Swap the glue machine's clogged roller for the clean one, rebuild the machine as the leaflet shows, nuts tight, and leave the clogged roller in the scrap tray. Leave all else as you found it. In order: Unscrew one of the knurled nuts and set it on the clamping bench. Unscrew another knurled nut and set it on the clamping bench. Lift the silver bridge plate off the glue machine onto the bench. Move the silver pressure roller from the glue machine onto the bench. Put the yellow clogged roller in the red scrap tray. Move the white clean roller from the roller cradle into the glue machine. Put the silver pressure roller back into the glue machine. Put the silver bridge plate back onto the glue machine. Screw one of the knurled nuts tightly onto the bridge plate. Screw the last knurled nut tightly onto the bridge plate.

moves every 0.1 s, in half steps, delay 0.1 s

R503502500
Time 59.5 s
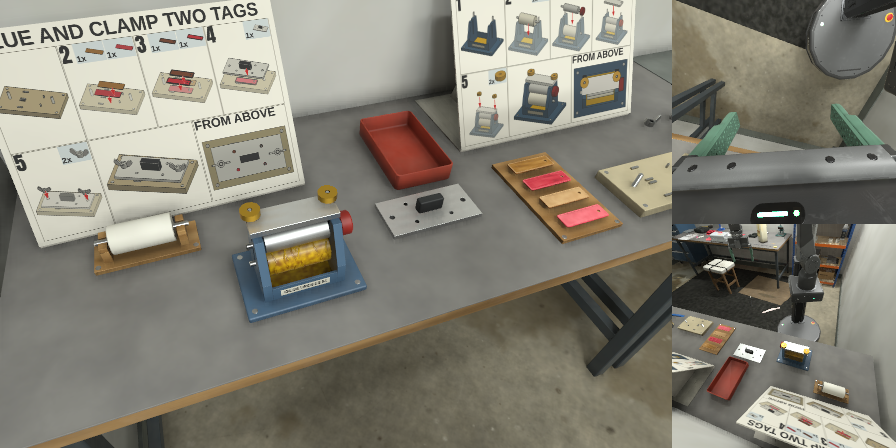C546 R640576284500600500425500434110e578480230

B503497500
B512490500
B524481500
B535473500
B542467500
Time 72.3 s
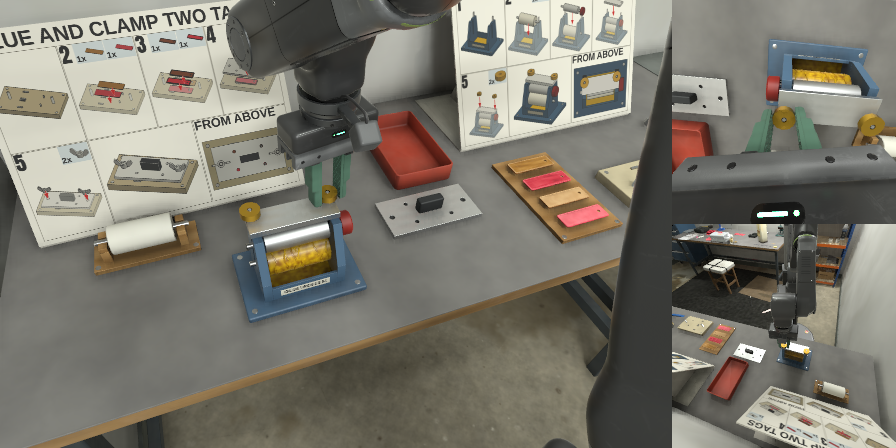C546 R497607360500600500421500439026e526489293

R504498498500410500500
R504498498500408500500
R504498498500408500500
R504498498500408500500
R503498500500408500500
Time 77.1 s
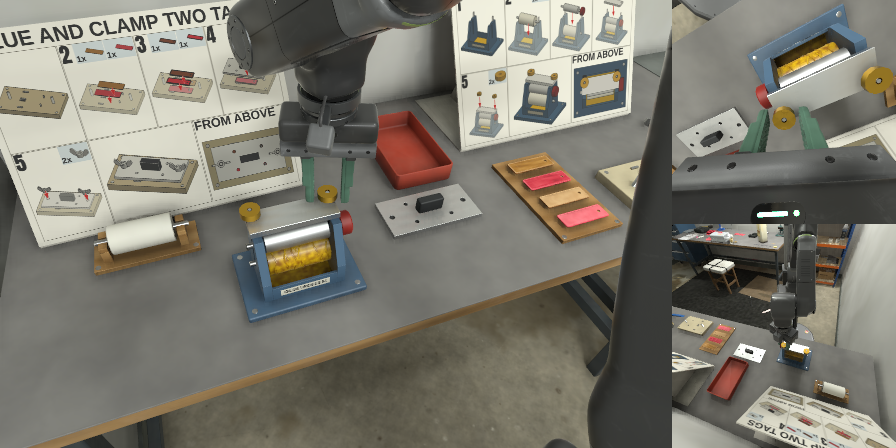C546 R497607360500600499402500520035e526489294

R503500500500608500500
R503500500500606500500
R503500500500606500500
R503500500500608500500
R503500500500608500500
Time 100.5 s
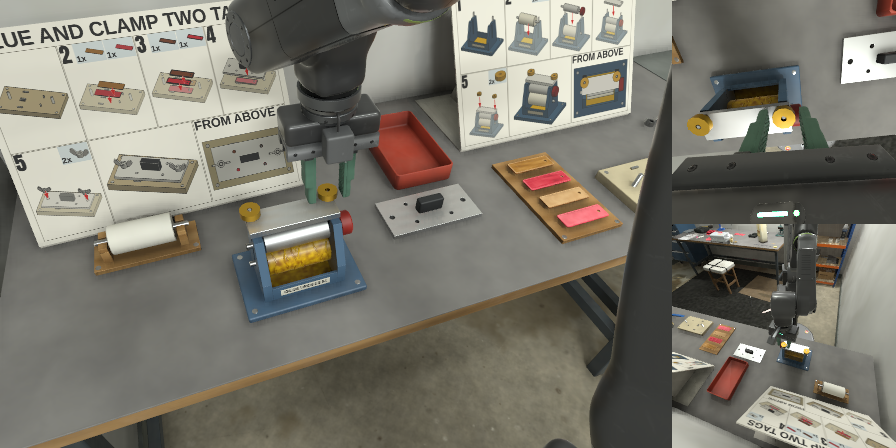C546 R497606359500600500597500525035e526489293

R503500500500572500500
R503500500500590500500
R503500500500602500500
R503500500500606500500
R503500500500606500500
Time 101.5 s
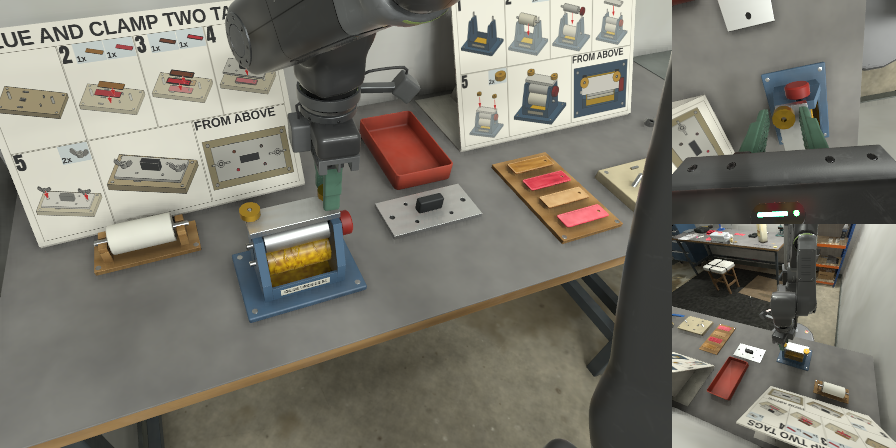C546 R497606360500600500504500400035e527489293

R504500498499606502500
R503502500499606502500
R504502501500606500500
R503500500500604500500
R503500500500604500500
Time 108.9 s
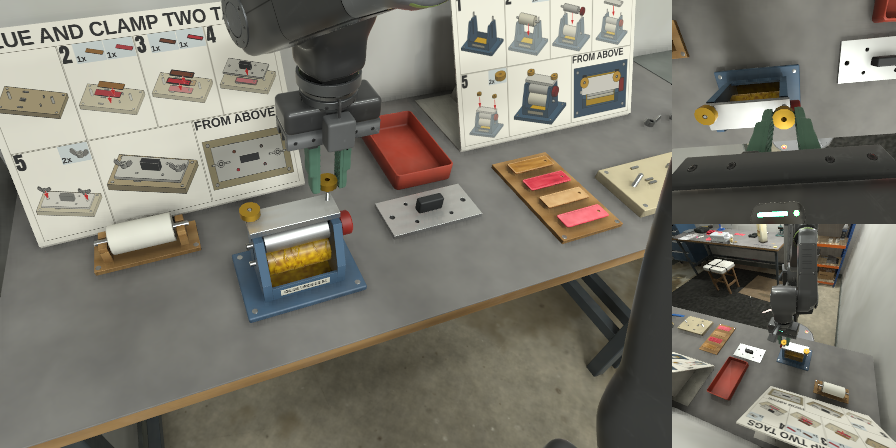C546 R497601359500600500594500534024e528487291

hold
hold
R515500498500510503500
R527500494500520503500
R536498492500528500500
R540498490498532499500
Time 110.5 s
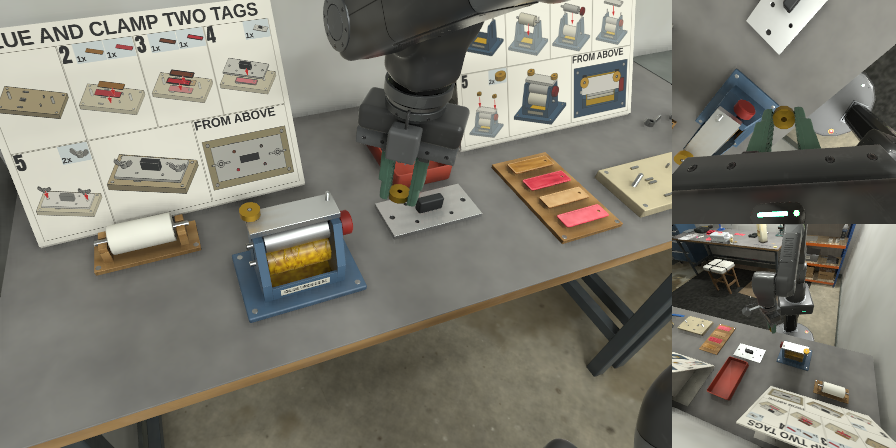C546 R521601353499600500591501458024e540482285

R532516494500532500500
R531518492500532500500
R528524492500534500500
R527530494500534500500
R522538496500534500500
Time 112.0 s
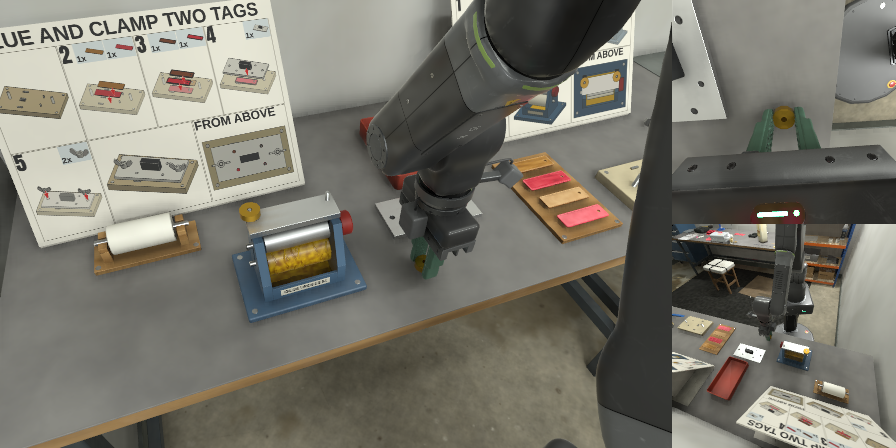C546 R531632350500600500535500406024e535493305

R503516500
R503512500
R503510500
R502510501
R502508501
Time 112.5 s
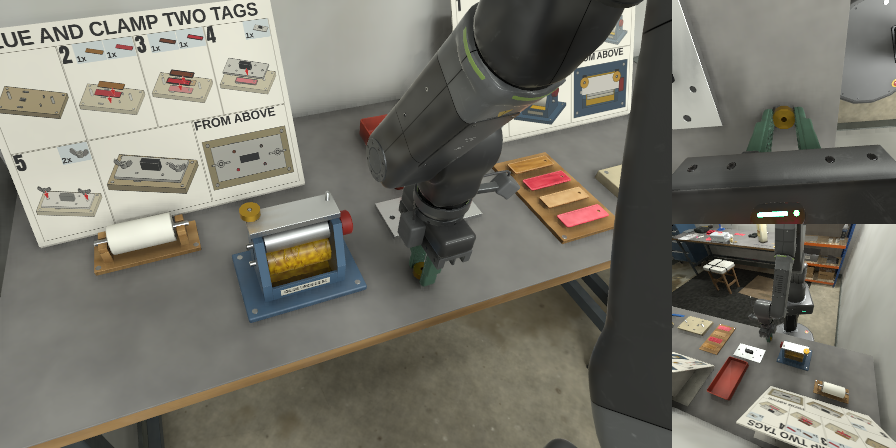C546 R531636350500600500534500406024e533494308

hold
R503502500
hold
hold
R503502500500500500518
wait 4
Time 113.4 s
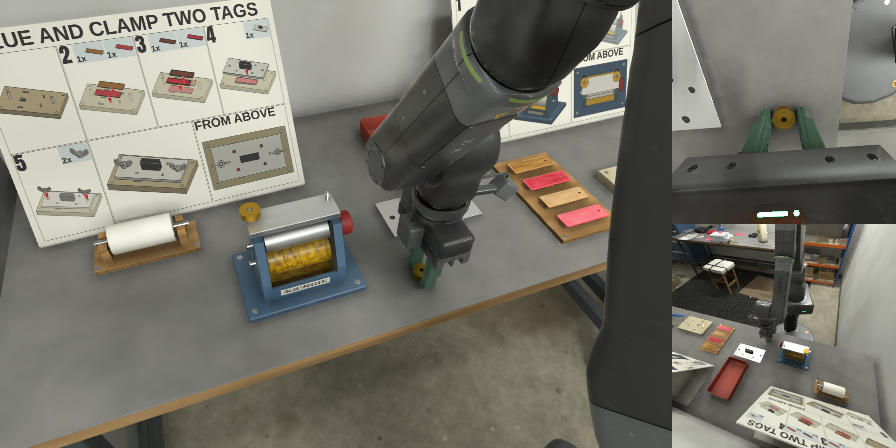C546 R531636350500600500534500406042e533495308

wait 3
R503490500
R503476500500504500500
R503462500500512500500
R503454500500522500500
R500450500500530500500
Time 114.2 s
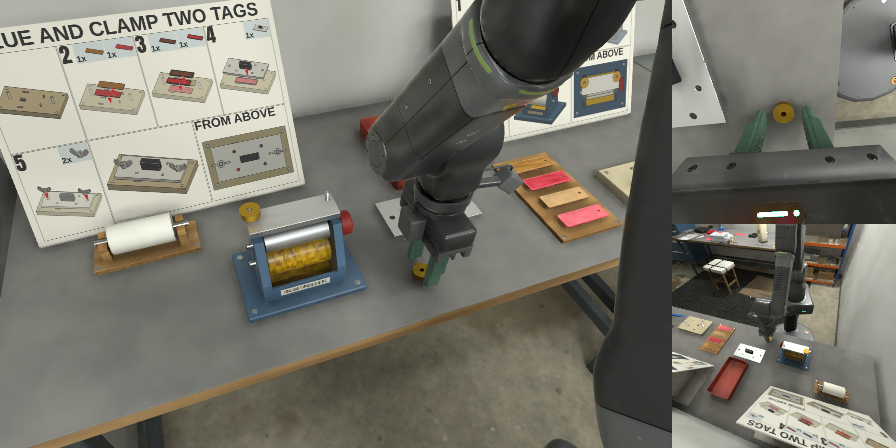C546 R531630350500600500528500404042e536491302

R499450502499536502500
R499454502499538502500
R500456503500538500500
R499458502500536500500
R499458502500538500500
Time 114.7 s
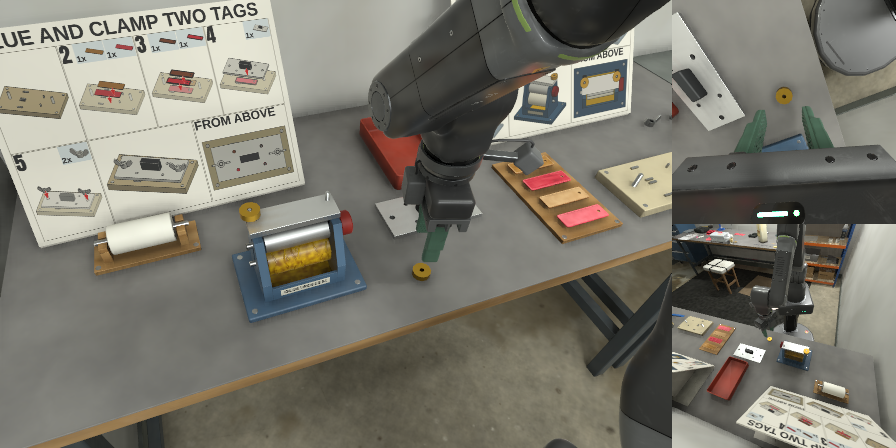C546 R530617350500600500495500400042e540485292

R500460500500538500500
R498462499499538502500
R496464499499538502500
R493466502498538499500
R492470501498536499500
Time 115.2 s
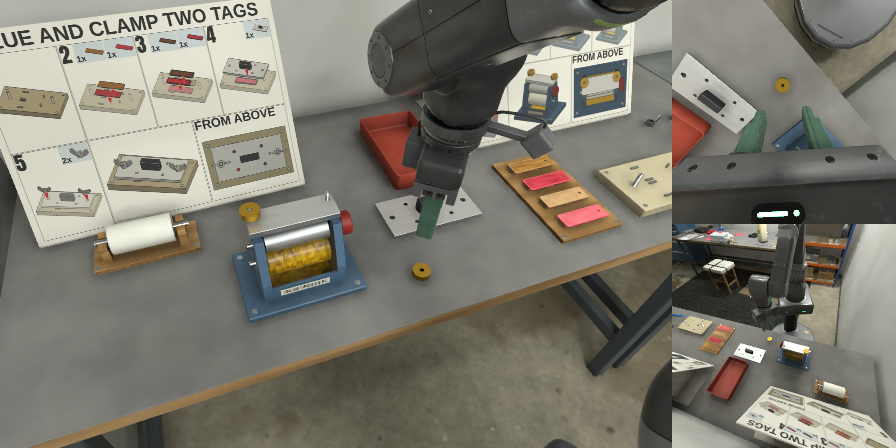C546 R529606350500600500460500408042e542482285

R492476501500536500500
R490480499500538500500
R487482499500538500500
R484484500499538502500
R483486501499538502500
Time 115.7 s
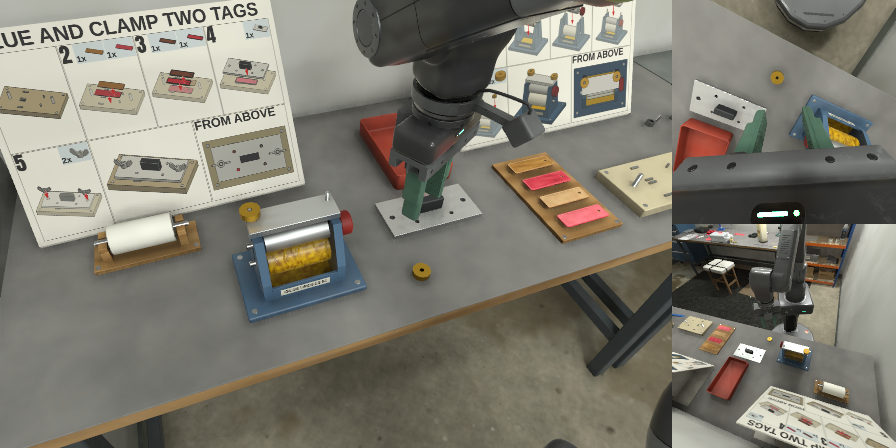C546 R525600350500600500431500428042e542481281

R482488503500538500500
R480490501500536500500
R479492500500536500500
R479494500500538500500
R476498500502538501500
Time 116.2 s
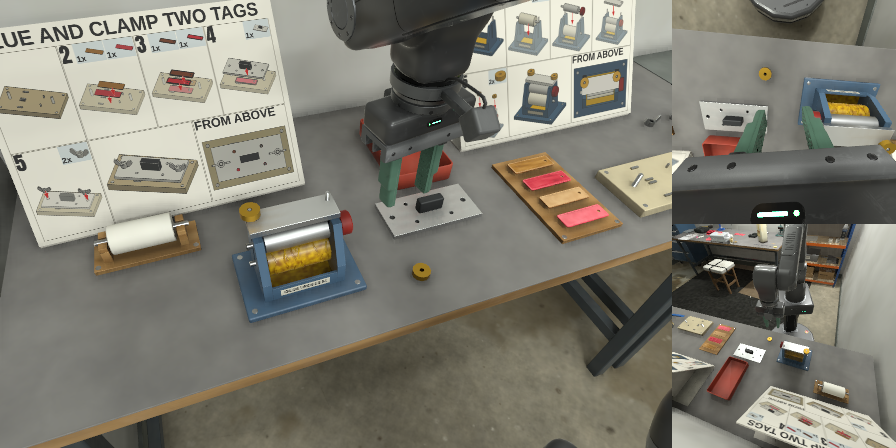C546 R519597351500600500410500457042e541481280

R476498500500538503500
R476498500499538502500
R476500500500538500500
R474500499500538500500
R476500500500534500500
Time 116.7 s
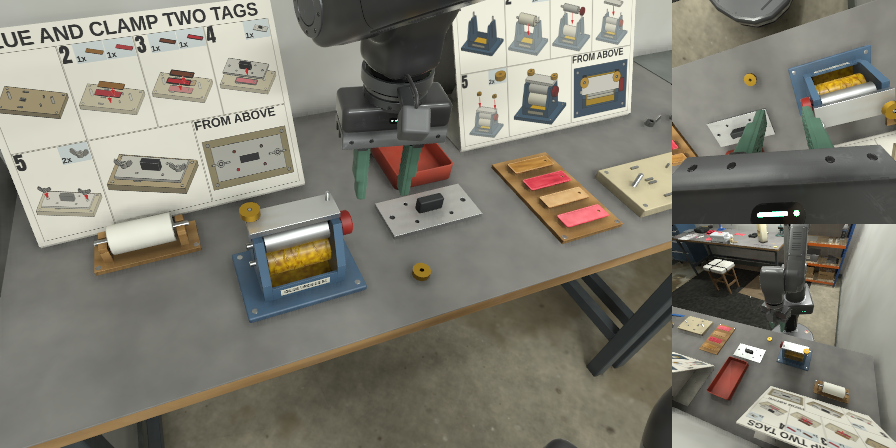C546 R512596351500600500400500492042e538481281

R486502501500520500500
R497502500499508502500
hold
R506500500
hold
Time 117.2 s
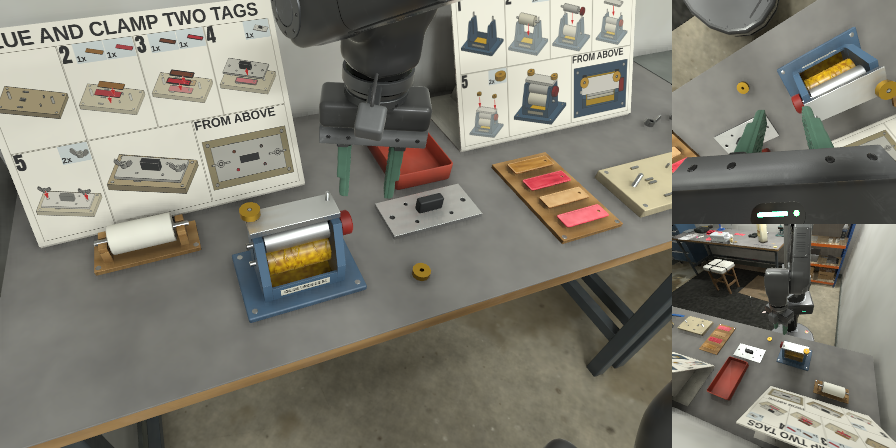C546 R509596351500600499400500505042e537482281

hold
R492500501500516500500
R479500500500532500500
R474500499500536500500
R474500499500538500500
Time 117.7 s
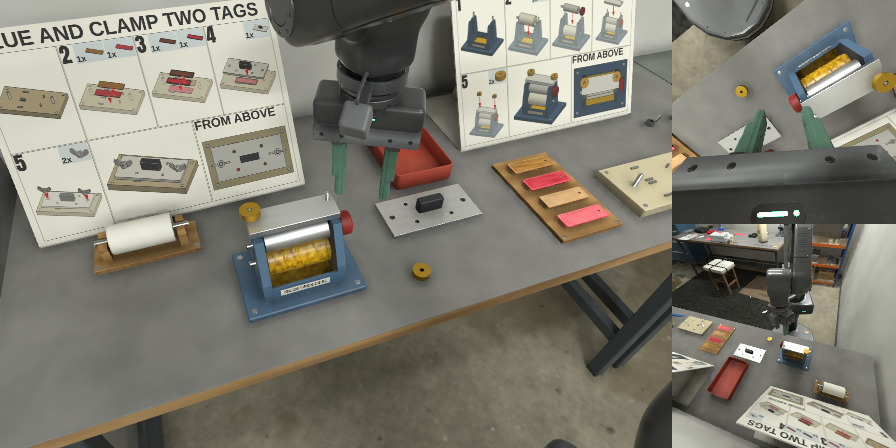C546 R506596351500600499402500520042e535482282

R476498500500538500500
R476498500500538500500
R474500499502538501500
R474502499502538501500
R476500500500538500500
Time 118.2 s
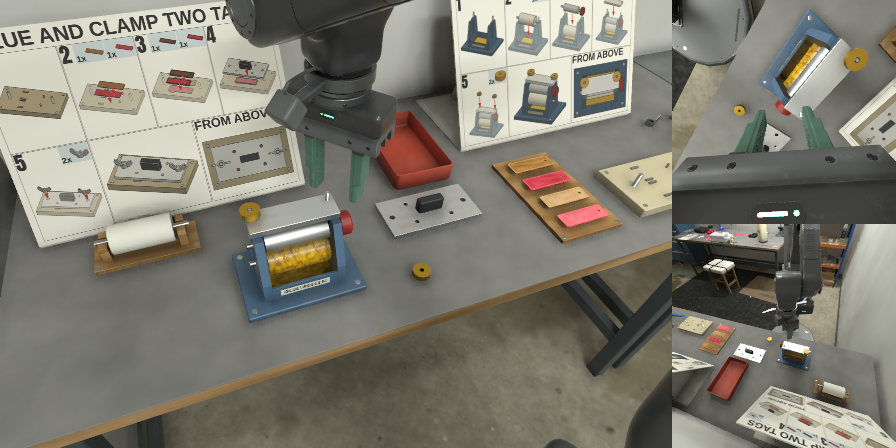C546 R498596351500600500415500553042e532483282

R476500500499538502500
R475500502499536502500
R474500499500536500500
R474500499500538500500
R476498500500538500500
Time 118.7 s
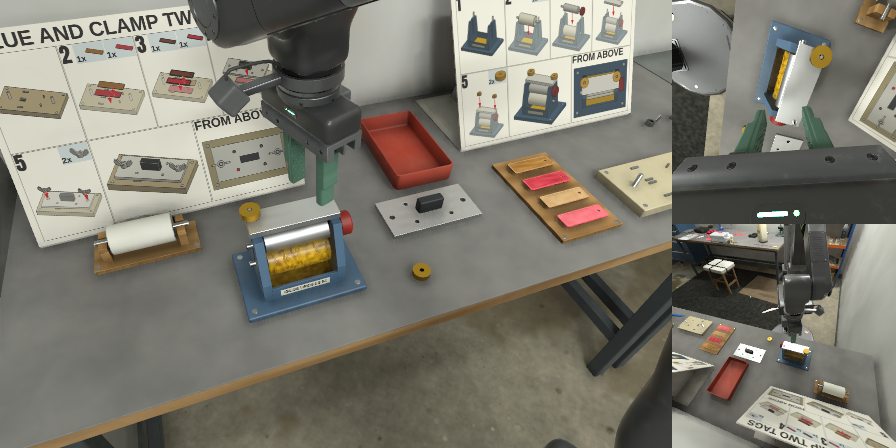C546 R490596351500600500439500579042e529484284

R476498500500538500500
R474500499502538501500
R476500500500538503500
R476502500499536502500
R476502500500536500500
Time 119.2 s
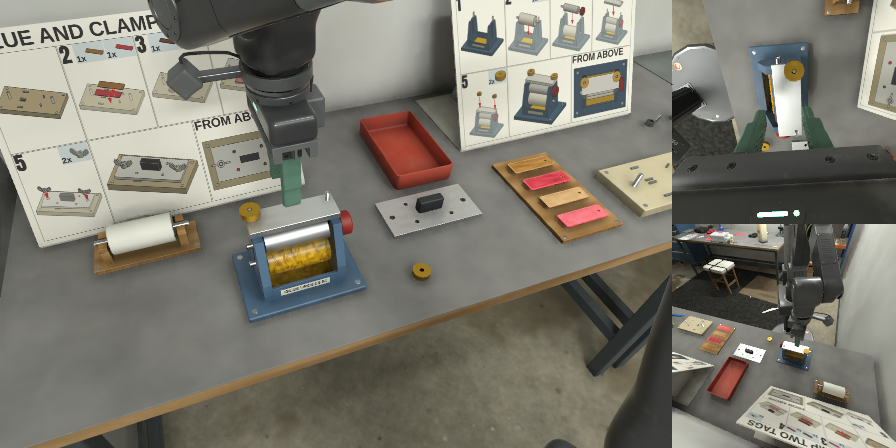C546 R483595351499600500471500596042e525486285

R476502500500538500500
R477502499500538500500
R477506499500538500500
R479508500500538500500
R483512501500536500500
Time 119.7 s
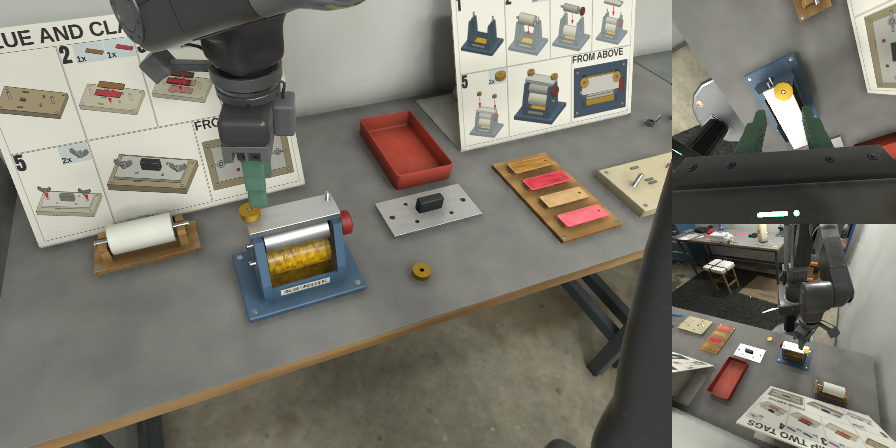C546 R475596351500600500507500600042e521488286

R487518499502532501500
R492526501500526503500
R497526500499518502500
R503520500500512500500
R504510498
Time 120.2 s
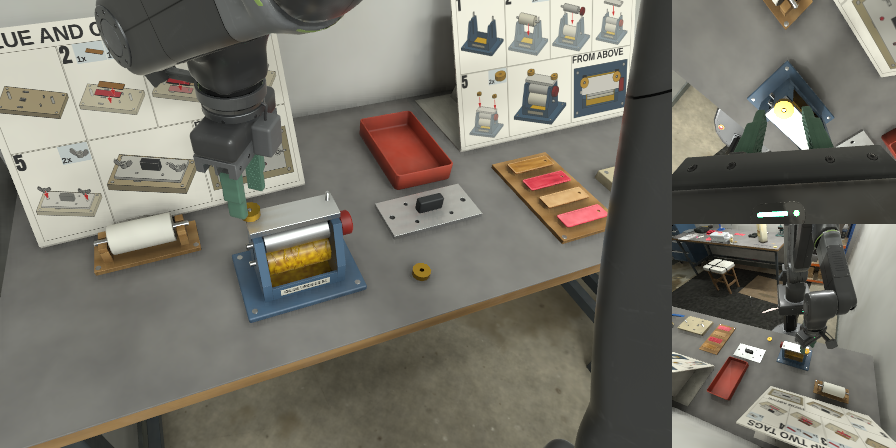C546 R472602351499600499531501595042e518490288

R503504500
hold
hold
R504510498500500500496
R504518498500500500493
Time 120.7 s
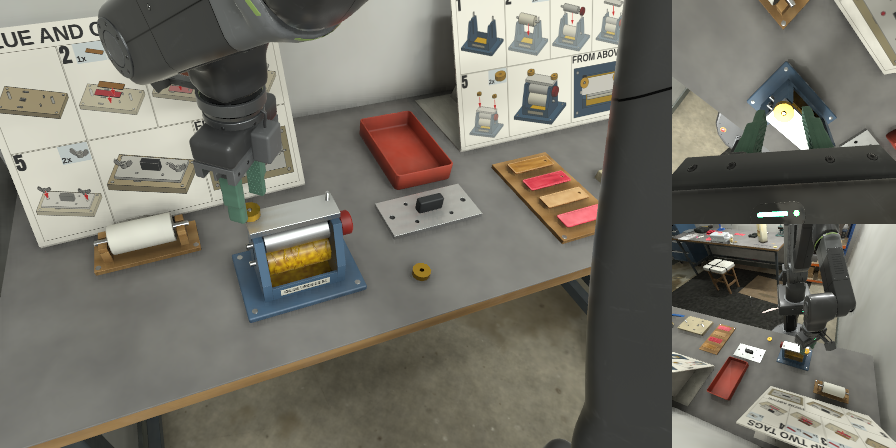C546 R472603351499600500532500595042e517490288

R503520500
R503516500
R503510500
hold
hold
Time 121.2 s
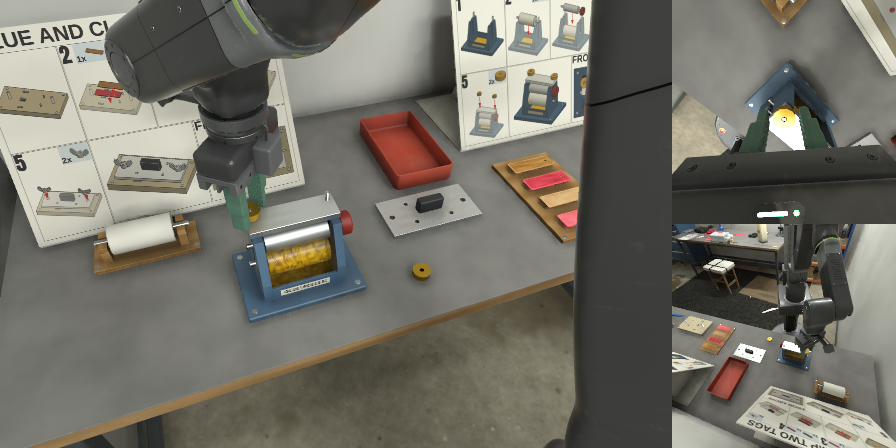C546 R472607351500600500532500595035e516491290

R504500501500500500465
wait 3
R503500500
hold
hold
R503500500500492500500
R503500500500484500500
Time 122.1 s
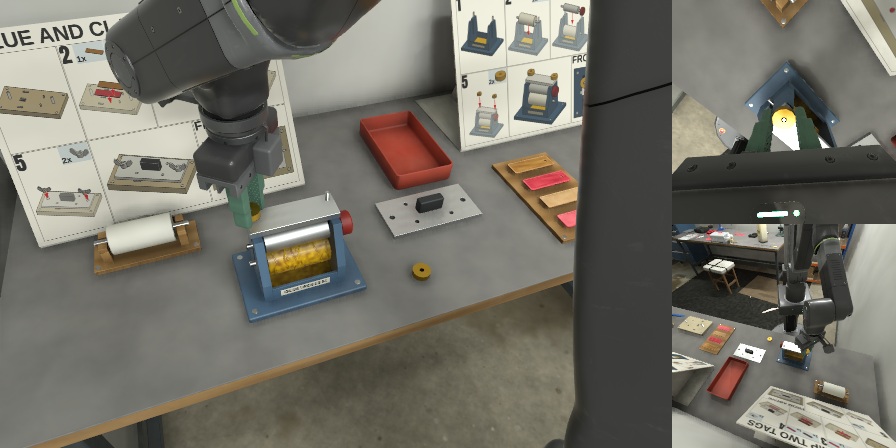C546 R472607351500600500532500595026e516491290

R503498500500474500500
R503498500500464500500
R503498500500452500500
R503498500500438500500
R503498500500420500500
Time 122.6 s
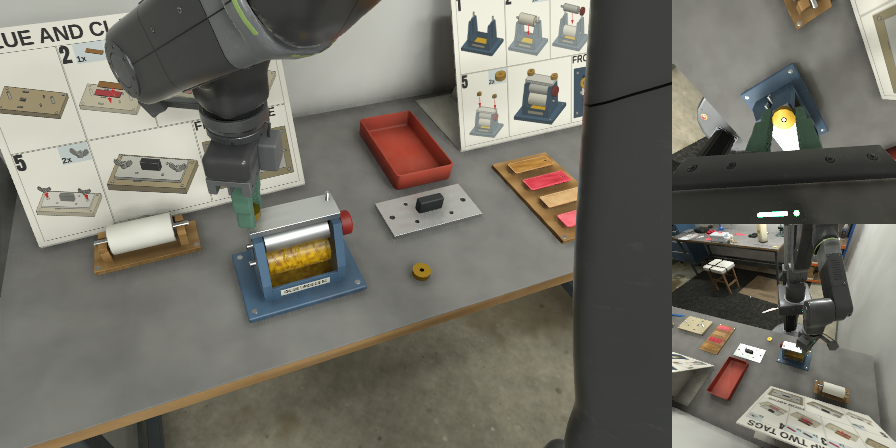C546 R472607351500600500498500600026e516491290

R503498500500406500500
R503498500500402500500
R503498500500400500500
R503498500500400500500
R503498500500400500500
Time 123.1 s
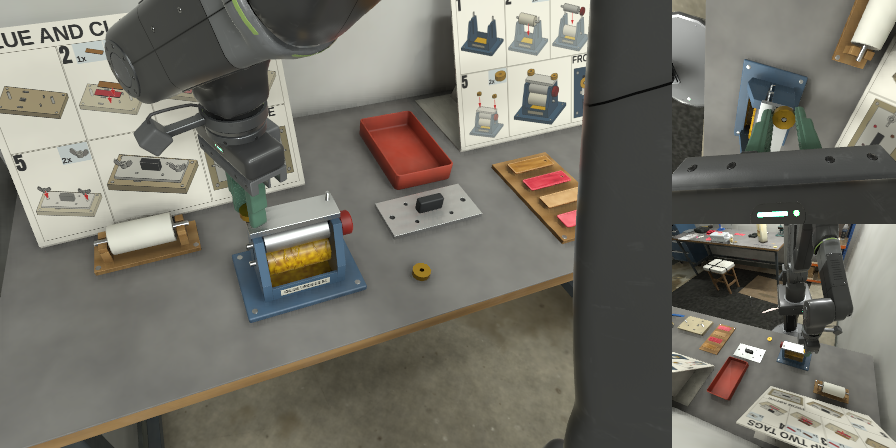C546 R472607351500600500422500562026e516491290

R503498500500398500500
R503498500500398500500
R503498500500400500500
R503498500500400500500
R503498500500400500500
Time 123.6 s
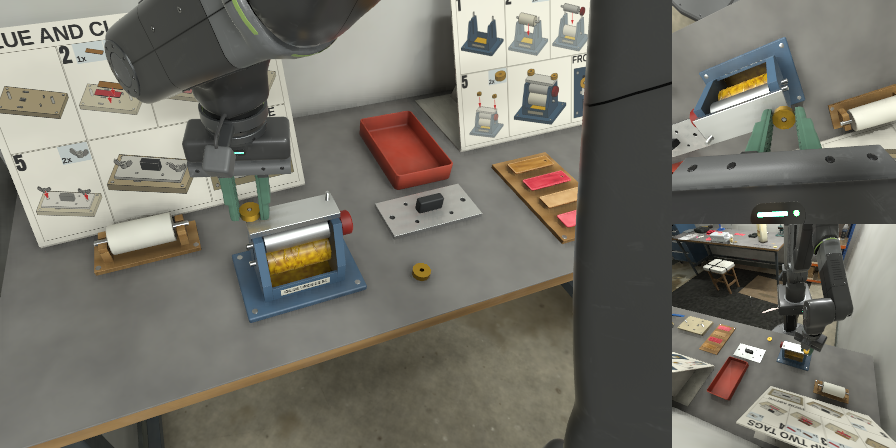C546 R472607351500600500404500473026e516491290

R503498500500398500500
R503498500500398500500
R503498500500400500500
R503498500499400502500
R503498500499400502500
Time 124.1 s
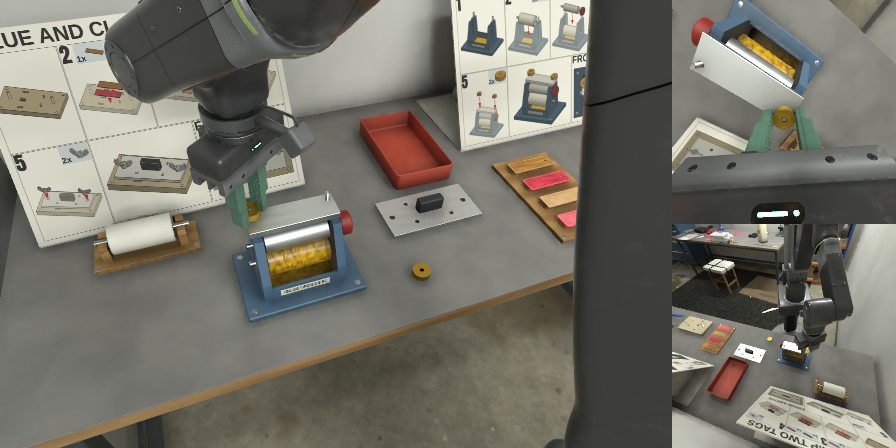C546 R472607351500600500465500406026e516491290

R503498500502400501500
R503498500502398501500
R503498500500398500500
R503498500500400500500
R503498500500400500500
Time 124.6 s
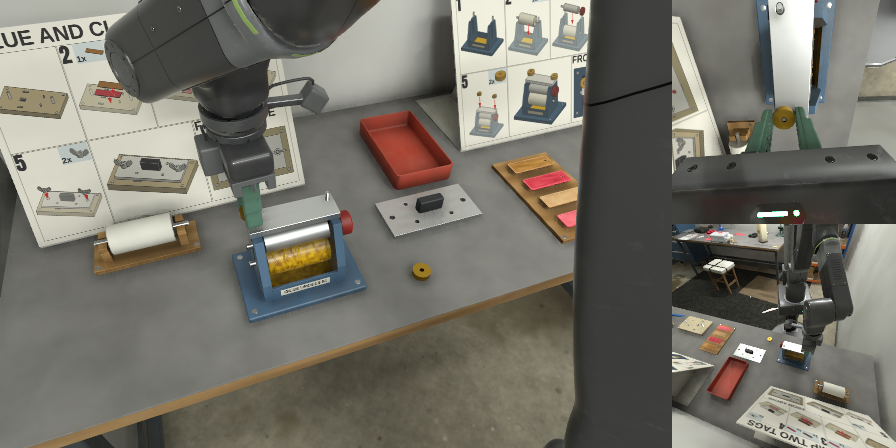C546 R472607351500600500556500417026e516491290

R503498500500400500500
R503498500499400502500
R503498500499398502500
R503498500502398501500
R503500500502402501500
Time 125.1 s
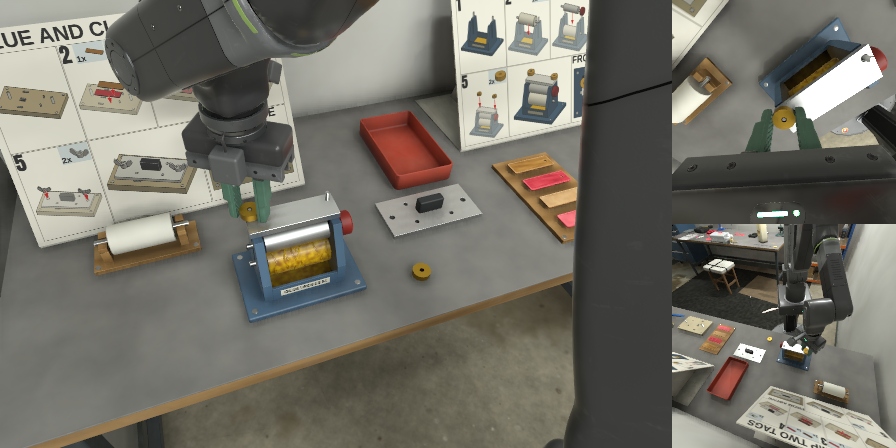C546 R472607351500600500600500496026e516491290

R503500500502414501500
R503500500500432500500
R503500500499462502500
R503500500499486502500
hold
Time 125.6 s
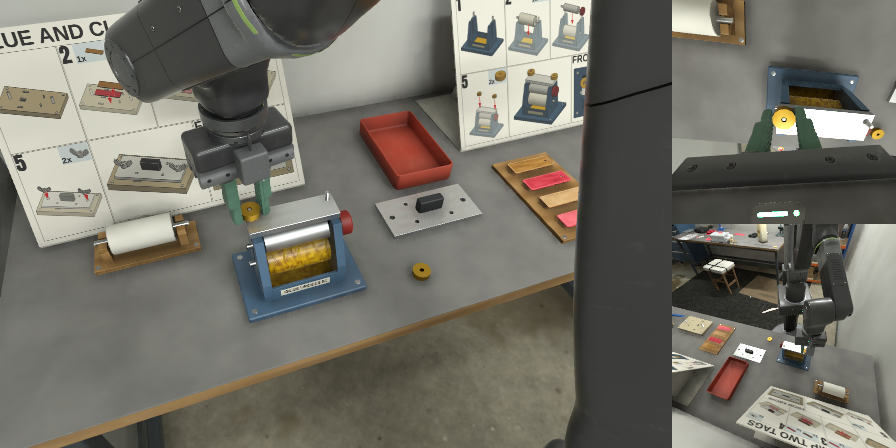C546 R472607351500600500585500553026e516491290

hold
R503500500500500500514
R503500500500500500509
hold
hold
R503500500499504502500
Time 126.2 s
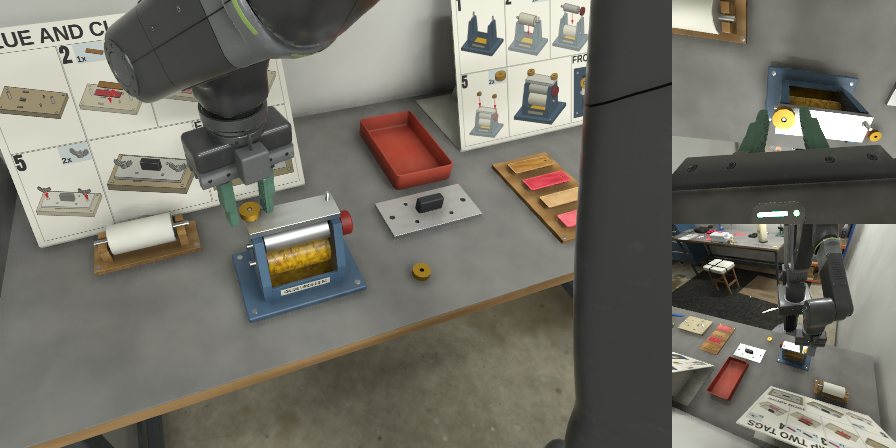C546 R472607351500600500584500554040e516491290

R503500500499514502500
R503500500500528500500
R503500500500546500500
R504500498500560500500
R504500498500580500500
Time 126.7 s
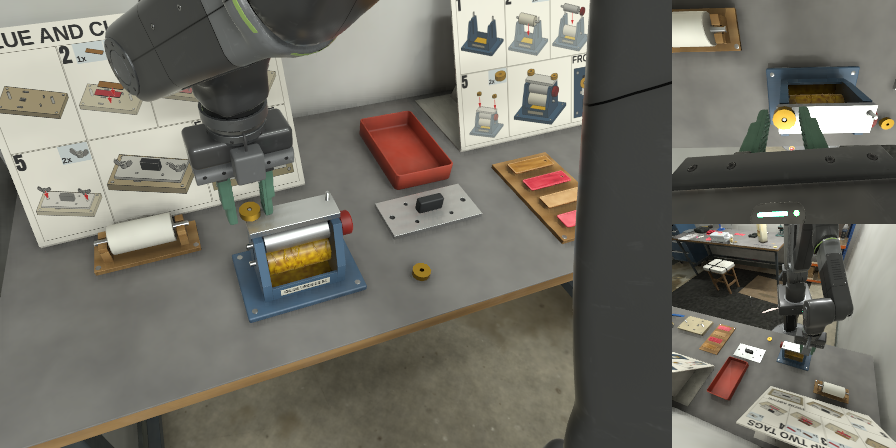C546 R472607351499600500596501529035e516491290

R503500500500596500500
R503500500500604500500
R503500500500606500500
R503500500500606500500
R503500500500606500500
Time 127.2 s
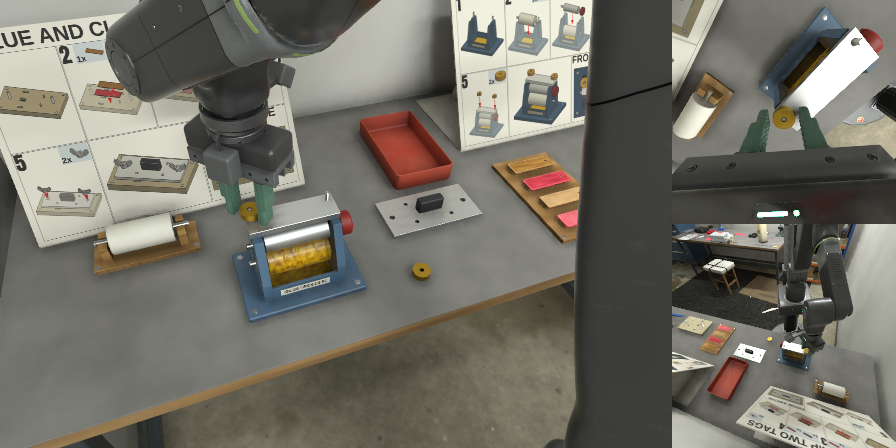C546 R472607351500600500582500442035e516491290

R503500500500606500500
R503500500500606500500
R503500500499606502500
R503500500499606502500
R504500501500604500500
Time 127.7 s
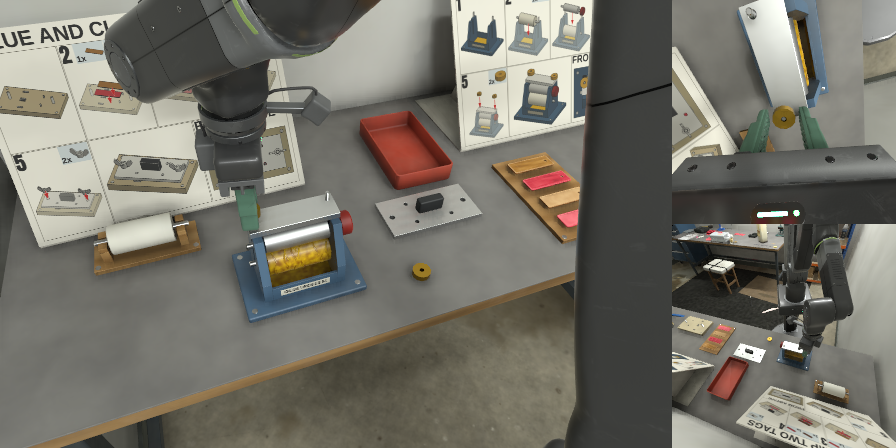C546 R472607351499600500496500400035e516491290

R503500500498604499500
R504500498497606500500
R503500500500606500500
R503500500500606500500
R503500500500606500500
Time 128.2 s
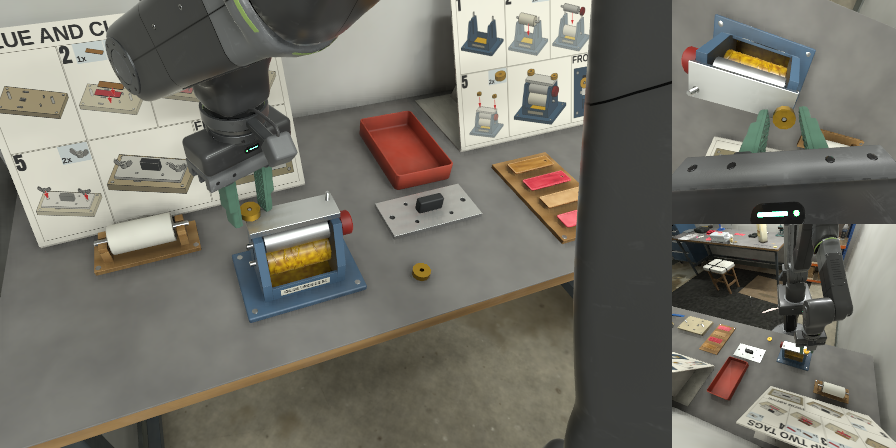C546 R472607351500600500414500448035e516491290

R503500500500606500500
R503500500500606500500
R503500500499604502500
R503500500499604502500
R503500500500606500500
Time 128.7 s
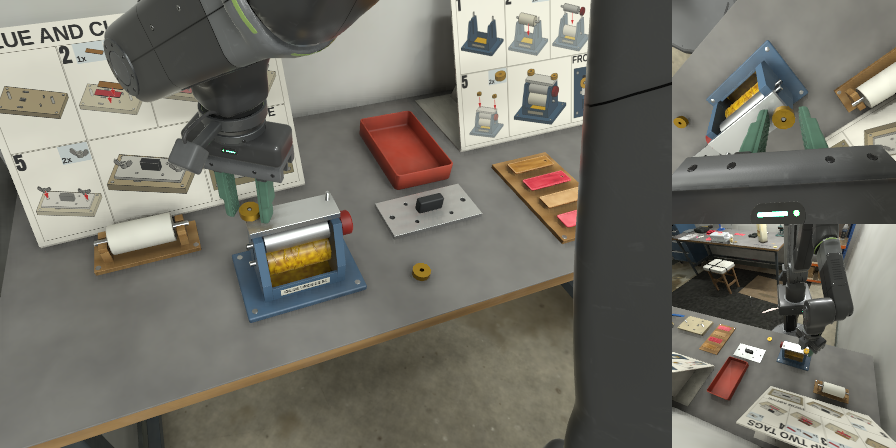C546 R472607351500600499410500543035e516491290

R503500500500606500500
R504500498500606500500
R506500500500606500500
R503500500500606500500
R503500500500602500500
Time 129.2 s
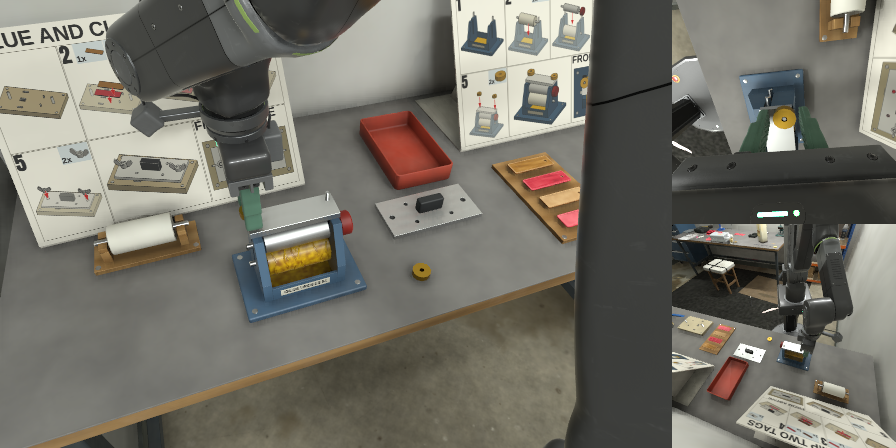C546 R473607351500600500487500599035e516491290

R503500500500588500500
R503500500500570500500
R503500500500540500500
hold
hold
